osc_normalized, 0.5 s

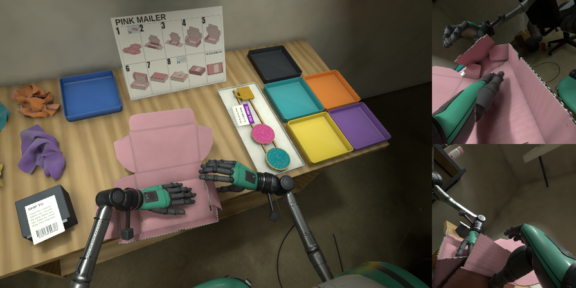R 457 -91 903, 36 77 -53, 22 48 85, 96, tips 14 -9 124, 21 106 124, 4 106 125, -13 107 122, -28 103 103. L 457 58 772, -5 -17 -98, 0 98 -18, 29, tips 55 -104 74, 27 -143 97, 4 -153 102, -18 -145 97, -40 -122 86. Base. Camera 182 103 1654, 45 -29 -84, -35 -93 13

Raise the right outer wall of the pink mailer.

[-0.011, -0.187, 0.122, -0.081, 0.046, 0.005, -1.00, 0.007, -0.026, -0.008, 0.000, 0.000, 0.000, 0.000, 0.000, 0.000, 0.000, 0.000, 0.000, 0.000, 0.000, 0.000, 0.000, -0.001, 0.064, 0.000, 0.000, 0.000, 0.70, 0.000, 0.000, 0.000, 0.000, 0.000, 0.000, 0.000, 0.000, 0.000, 0.000, 0.000, 0.000, 0.000, 0.000, 0.000, 0.000, 0.000, 0.000]
